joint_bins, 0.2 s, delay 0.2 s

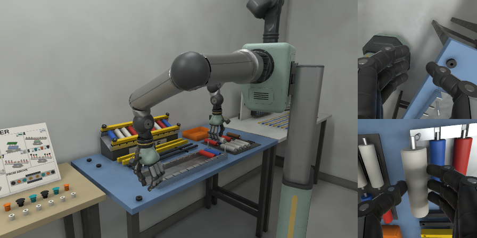R joints 90 42 -118 129 -73 -16 103, 348 -212 124, -3 -8 -100, 31 95 -9, 26, tips 0 -23 144, 23 21 147, 0 21 146, -23 21 146. L joints 99 82 -122 110 -71 -5 -63, 367 472 130, -6 -1 -100, 100 0 -6, 24, tips 0 22 145, 23 -20 147, 0 -20 147, -23 -20 147. Torso joints 891. Base. Camera -136 1150 579, 47 -85 -23, -87 -49 0

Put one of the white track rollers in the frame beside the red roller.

128 92 121 100 134 141 135 23 128 128 128 128 128 128 128 128 128 128 128 128 130 129 129 129 125 128 129 50 128 128 128 128 128 128 128 128 128 128 128 128 125 128 128 128
